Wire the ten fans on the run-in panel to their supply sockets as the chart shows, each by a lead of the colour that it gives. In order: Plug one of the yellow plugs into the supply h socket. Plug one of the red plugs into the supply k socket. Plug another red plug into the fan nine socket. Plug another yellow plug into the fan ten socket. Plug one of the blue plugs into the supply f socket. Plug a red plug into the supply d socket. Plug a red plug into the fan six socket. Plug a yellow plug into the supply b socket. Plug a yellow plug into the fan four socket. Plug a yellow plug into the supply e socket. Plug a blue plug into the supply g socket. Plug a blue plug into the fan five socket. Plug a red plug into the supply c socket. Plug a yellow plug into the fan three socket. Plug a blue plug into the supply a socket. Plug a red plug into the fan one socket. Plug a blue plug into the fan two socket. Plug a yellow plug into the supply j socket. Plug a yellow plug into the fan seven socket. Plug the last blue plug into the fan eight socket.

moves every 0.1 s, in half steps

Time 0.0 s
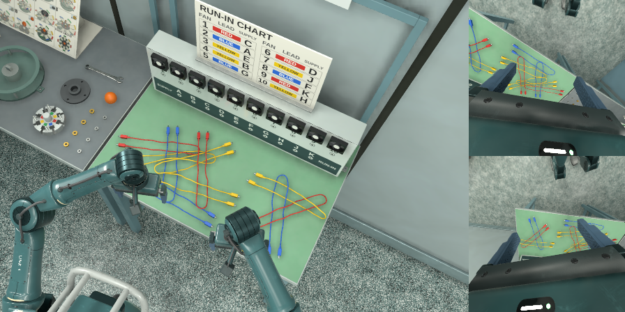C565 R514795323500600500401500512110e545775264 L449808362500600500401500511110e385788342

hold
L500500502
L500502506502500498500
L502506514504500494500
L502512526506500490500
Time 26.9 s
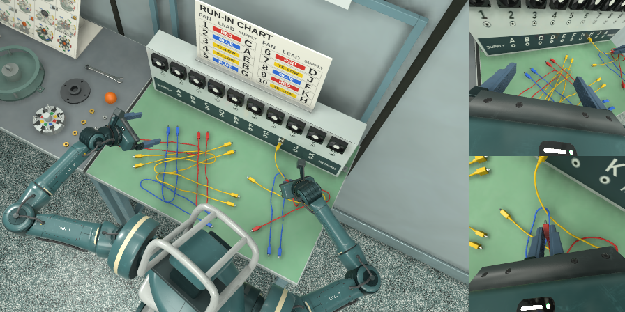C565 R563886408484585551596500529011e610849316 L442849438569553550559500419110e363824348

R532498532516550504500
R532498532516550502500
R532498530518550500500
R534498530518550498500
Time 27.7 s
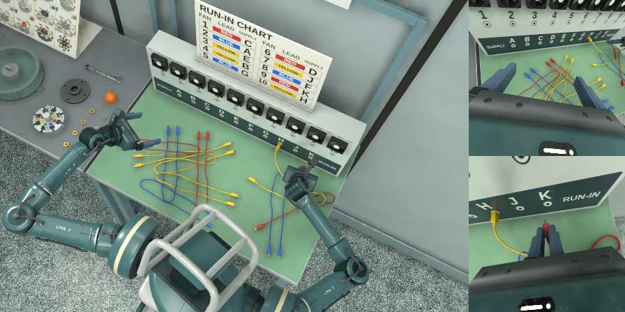C565 R577886421525572565593501463011e604856322 L442849438569553550559500419110e363824348

R526508532504520498500
R516506524e492494516
R508504512
hold
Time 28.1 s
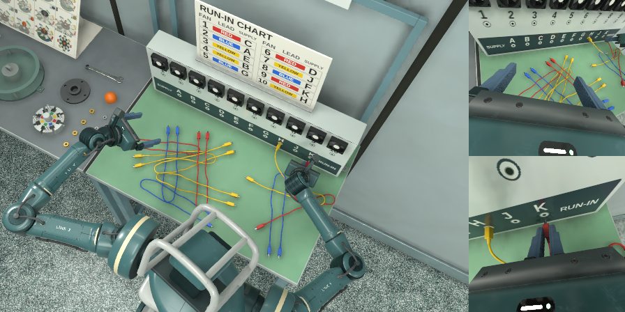C565 R581888426531571563589501455011e601856326 L442849438569553550559500419110e363825348

hold
hold
hold
hold
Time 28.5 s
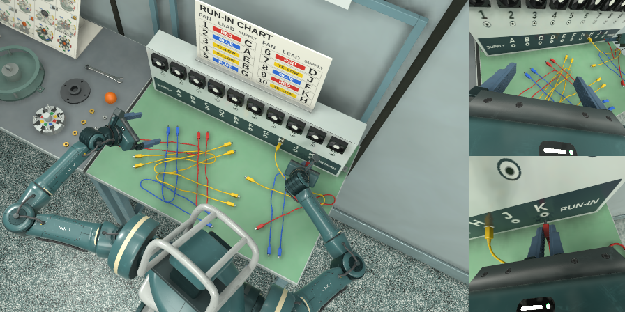C565 R581888426531571563589501455011e601856326 L442849438569553550559500419110e363825348

R504500506
R508502512
R508502516
R506500516
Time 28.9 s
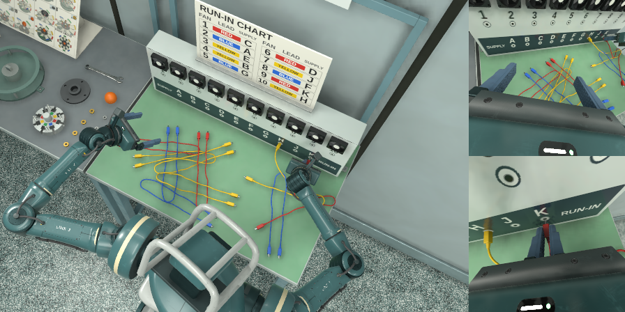C565 R582888429531571563589501455011e600855327 L442849438569553550559500419110e363825348

R508500516
R508502516
R508502516
R508502516500500498500
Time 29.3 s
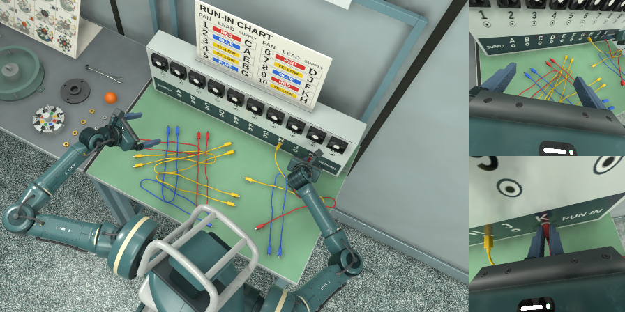C565 R583888431531571563589501455011e599855329 L442849438569553550559500419110e363825348

hold
hold
R502502504
R500502498
